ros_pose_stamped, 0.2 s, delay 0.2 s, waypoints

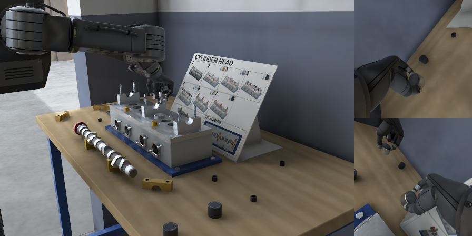R 578 102 92, 1 1 -100, 96 27 1, 17, tips 13 18 104, 13 58 105, 6 37 58, -8 33 52, -17 33 47. L 648 286 70, 0 0 -100, -97 24 0, 17, tips 12 -18 104, 13 -58 105, 5 -36 58, -8 -34 53, -17 -33 47. Base. Camera -74 -1106 442, 49 82 -30, 85 -52 -3
right_pose: {position: {x: 0.5785, y: 0.1018, z: 0.0919}, orientation: {x: 0.605, y: 0.797, z: 0.005, w: 0.002}}
right_gripper: {position: 0.0168}
right_thumb: {thumb_x: 0.0126, thumb_y: 0.0180, thumb_z: 0.1044}
right_index: {index_x: 0.0128, index_y: 0.0582, index_z: 0.1052}
right_middle: {middle_x: 0.0057, middle_y: 0.0365, middle_z: 0.0579}
right_ring: {ring_x: -0.0084, ring_y: 0.0334, ring_z: 0.0520}
right_little: {little_x: -0.0173, little_y: 0.0326, little_z: 0.0471}
left_pose: {position: {x: 0.6475, y: 0.2860, z: 0.0698}, orientation: {x: -0.615, y: 0.789, z: 0.001, w: 0.001}}
left_gripper: {position: 0.0168}
left_thumb: {thumb_x: 0.0115, thumb_y: -0.0178, thumb_z: 0.1043}
left_index: {index_x: 0.0130, index_y: -0.0580, index_z: 0.1052}
left_middle: {middle_x: 0.0051, middle_y: -0.0363, middle_z: 0.0584}
left_ring: {ring_x: -0.0081, ring_y: -0.0343, ring_z: 0.0526}
left_little: {little_x: -0.0174, little_y: -0.0331, little_z: 0.0474}
base: {forward: 0.0000, left: 0.0000, turn_left: 0.000}

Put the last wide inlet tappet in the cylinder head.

right_pose: {position: {x: 0.5304, y: 0.0490, z: 0.1691}, orientation: {x: 0.610, y: 0.793, z: -0.001, w: 0.000}}
right_gripper: {position: 0.0019}
right_thumb: {thumb_x: 0.0160, thumb_y: 0.0524, thumb_z: 0.0904}
right_index: {index_x: 0.0182, index_y: 0.0260, index_z: 0.0901}
right_middle: {middle_x: 0.0057, middle_y: 0.0365, middle_z: 0.0546}
right_ring: {ring_x: -0.0083, ring_y: 0.0333, ring_z: 0.0490}
right_little: {little_x: -0.0177, little_y: 0.0336, little_z: 0.0442}
left_pose: {position: {x: 0.5991, y: 0.1950, z: 0.1081}, orientation: {x: -0.614, y: 0.789, z: 0.001, w: -0.001}}
left_gripper: {position: 0.0019}
left_thumb: {thumb_x: 0.0161, thumb_y: -0.0507, thumb_z: 0.0914}
left_index: {index_x: 0.0186, index_y: -0.0261, index_z: 0.0904}
left_middle: {middle_x: 0.0051, middle_y: -0.0363, middle_z: 0.0552}
left_ring: {ring_x: -0.0081, ring_y: -0.0342, ring_z: 0.0503}
left_little: {little_x: -0.0174, little_y: -0.0331, little_z: 0.0446}
base: {forward: -0.0001, left: -0.0002, turn_left: 0.000}
